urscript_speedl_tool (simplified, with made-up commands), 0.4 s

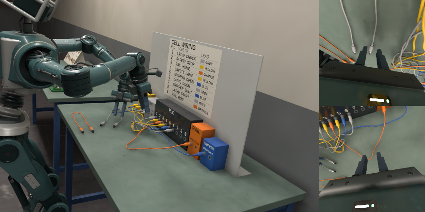R -17 372 1159, 28 95 14, 46 0 -89, 28. L -156 517 1453, -9 94 -32, 97 0 -25, 28. Base. Camera 572, 3 29 96, 99 -11 0

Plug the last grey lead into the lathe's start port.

right: speedl(in_tool([0.000, 0.000, 0.000, 0.00, 0.00, 0.00]), a=5)
right: rq_move(189)
left: speedl(in_tool([-0.034, 0.005, 0.094, -0.02, 0.00, -0.06]), a=5)
left: rq_move(190)
set_base([0.000, 0.000, 0.000])
